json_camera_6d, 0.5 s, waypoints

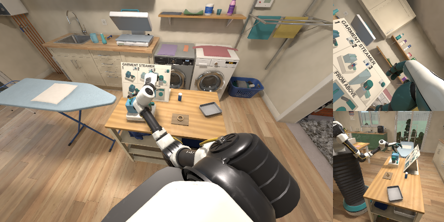R -84 -190 729, 26 -8 96, -17 -98 -4, 68, tips 15 7 125, 23 91 126, 6 89 125, -10 40 64, -21 39 58. Base. Head -38 49. Camera 696, 0 -65 -76
{"arm": {"position": [-0.084, -0.190, 0.729], "rotation": [-0.951, 0.154, 0.267, -0.170, -0.985, -0.039], "gripper": 0.068, "thumb": [0.015, 0.007, 0.125], "index": [0.023, 0.091, 0.126], "middle": [0.006, 0.089, 0.125], "ring": [-0.010, 0.040, 0.064], "little": [-0.021, 0.039, 0.058]}, "base": [0.000, 0.000, 0.000], "head": [-0.660, 0.857]}

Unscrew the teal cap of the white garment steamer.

{"arm": {"position": [-0.130, -0.116, 0.742], "rotation": [-0.930, -0.336, 0.148, 0.367, -0.827, 0.426], "gripper": 0.067, "thumb": [0.014, 0.005, 0.125], "index": [0.023, 0.089, 0.125], "middle": [0.006, 0.088, 0.125], "ring": [-0.010, 0.040, 0.067], "little": [-0.020, 0.039, 0.060]}, "base": [0.000, 0.000, 0.001], "head": [-0.651, 0.857]}
